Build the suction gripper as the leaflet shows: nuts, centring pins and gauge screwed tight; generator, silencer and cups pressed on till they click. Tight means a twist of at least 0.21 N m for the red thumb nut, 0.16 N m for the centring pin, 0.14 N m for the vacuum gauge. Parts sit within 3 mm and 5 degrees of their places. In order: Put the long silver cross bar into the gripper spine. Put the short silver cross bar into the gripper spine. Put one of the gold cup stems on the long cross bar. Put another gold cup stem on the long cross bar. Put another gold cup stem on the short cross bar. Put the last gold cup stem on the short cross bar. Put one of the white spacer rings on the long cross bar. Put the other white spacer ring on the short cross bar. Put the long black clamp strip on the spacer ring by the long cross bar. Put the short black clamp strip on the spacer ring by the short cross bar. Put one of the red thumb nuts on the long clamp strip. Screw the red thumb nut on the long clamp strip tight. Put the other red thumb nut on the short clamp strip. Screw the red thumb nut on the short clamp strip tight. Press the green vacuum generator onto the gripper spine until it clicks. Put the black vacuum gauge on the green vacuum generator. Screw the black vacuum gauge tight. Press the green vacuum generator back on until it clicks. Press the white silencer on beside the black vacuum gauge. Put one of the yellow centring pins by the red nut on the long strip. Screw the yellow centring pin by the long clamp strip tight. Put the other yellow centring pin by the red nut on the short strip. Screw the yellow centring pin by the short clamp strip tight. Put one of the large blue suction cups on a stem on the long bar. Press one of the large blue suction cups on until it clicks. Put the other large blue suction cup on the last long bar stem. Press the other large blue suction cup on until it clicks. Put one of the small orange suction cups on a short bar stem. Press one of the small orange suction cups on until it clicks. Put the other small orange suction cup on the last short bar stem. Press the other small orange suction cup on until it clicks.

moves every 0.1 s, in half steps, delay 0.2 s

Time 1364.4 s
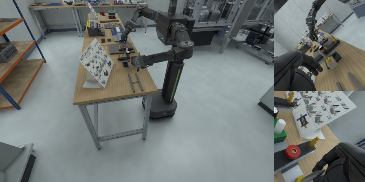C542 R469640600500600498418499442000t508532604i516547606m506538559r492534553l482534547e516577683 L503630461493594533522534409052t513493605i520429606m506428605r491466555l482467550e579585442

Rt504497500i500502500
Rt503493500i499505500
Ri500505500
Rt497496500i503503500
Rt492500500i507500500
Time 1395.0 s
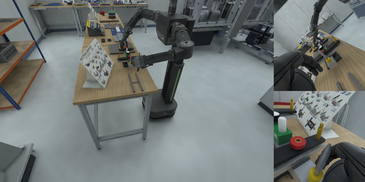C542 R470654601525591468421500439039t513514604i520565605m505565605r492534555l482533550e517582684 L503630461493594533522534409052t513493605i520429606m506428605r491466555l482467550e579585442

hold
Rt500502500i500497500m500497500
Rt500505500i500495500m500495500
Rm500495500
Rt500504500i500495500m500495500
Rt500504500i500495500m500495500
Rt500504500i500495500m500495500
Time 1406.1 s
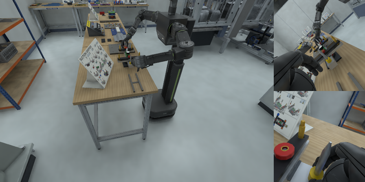C542 R470654601505591459401500487019t513523604i521555605m505556606r491536547l482535542e521587686 L503630461493594533522534409052t513493605i520429606m506428605r491466555l482467550e579585442

hold
hold
hold
hold
hold
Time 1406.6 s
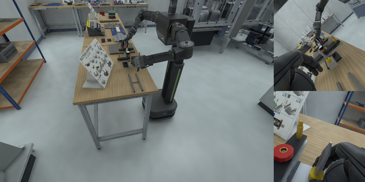C542 R470654601504591459400500491019t513523604i521555605m506556606r491536547l482535542e521587686 L503630461493594533522534409052t513493605i520429606m506428605r491466555l482467550e579585442

hold
hold
Rt504528488m500486494
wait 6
R502498504500504500500
R502498504500508500500
R502498504500510500500
R502498504500512500500
R502498504500512500500
R502498504500512500500
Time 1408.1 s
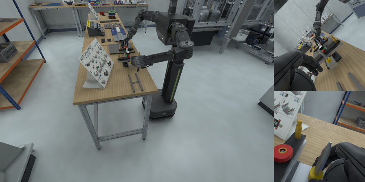C542 R470654601502591459400500495019t514523604i521555605m507556606r491536547l482535542e520588686 L503630461493594533522534409052t513493605i520429606m506428605r491466555l482467550e579585442

R502498504500512500500
R502498504500512500500
R502498504500512500500
R502498504500512500500
R502498504500512500500
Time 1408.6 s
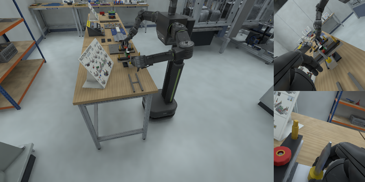C542 R470654601499591459400500504019t514523604i521555605m507556606r491536547l482535542e519589685 L503630461493594533522534409052t513493605i520429606m506428605r491466555l482467550e579585442

R502498504500512500500
R502498504500512500500
R502498504500510500500
hold
R501498506500504500500
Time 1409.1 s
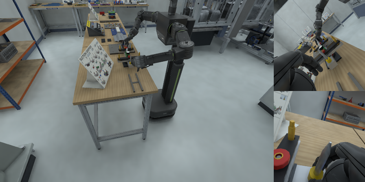C542 R470654601495591460401500513019t514523604i521555605m507556606r491536547l482535542e518589684 L503630461493594533522534409052t513493605i520429606m506428605r491466555l482467550e579585442

hold
hold
Rt504528488i496484494
hold
R502498504500504500500
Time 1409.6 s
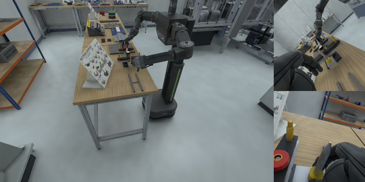C542 R470654601494592460401500515019t514523604i521555605m507555606r491536547l482535542e518590684 L503630461493594533522534409052t513493605i520429606m506428605r491466555l482467550e579585442

R503498502500510500500
R503498502498514499500
R503498502500514500500e486498489
R503498502500514500500
R504498501500514500500
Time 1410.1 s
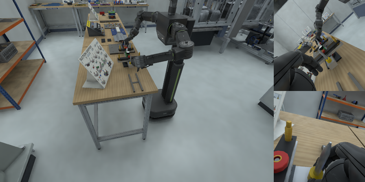C542 R470654601492591460402500520019t515523604i519555605m506555605r491536547l482535542e516590683 L503630461493594533522534409052t513493605i520429606m506428605r491466555l482467550e579585442

R504498501498514499500
R504498501498514499500
R504498501500514500500t502529488
R506498502500516500500
R504498501500516500500
